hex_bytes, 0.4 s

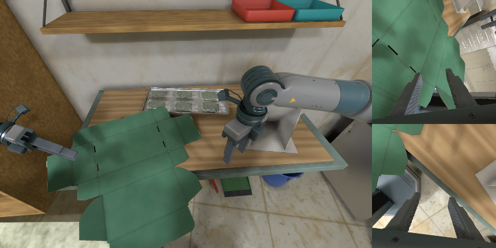R 160 459 304, 0 100 0, 79 0 61, 61. L -395 490 319, 82 56 -7, 51 -79 -33, 51. Base. Head 0 46. Camera 1437, 0 72 69, 100 0 0

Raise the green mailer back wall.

8008008008008008008656897C581D66699B68AA27800800800800800
